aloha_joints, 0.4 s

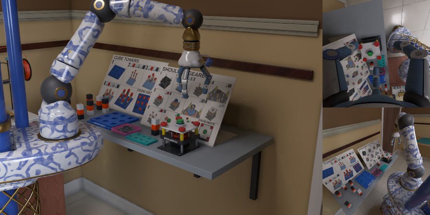R joints -9 29 -49 82 22 78 156, 501 -202 259, 0 0 -100, -96 29 0, 89, tips 0 -53 147, 46 26 147, -46 26 147. Torso joints 498. Base. Camera -137 -1352 583, 40 87 -28, 91 -41 0
[-0.149, 0.507, -0.853, 1.435, 0.386, 1.369, 2.717, 0.63, 0.000, -0.053, 0.147, 0.046, 0.026, 0.147, -0.046, 0.026, 0.147, 0.498, 0.000, 0.000, 0.000]

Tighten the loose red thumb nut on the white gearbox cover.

[-0.147, 0.510, -0.852, 1.438, 0.386, 1.365, 2.714, 0.63, 0.000, -0.053, 0.147, 0.046, 0.026, 0.147, -0.046, 0.027, 0.147, 0.498, 0.000, 0.000, 0.000]
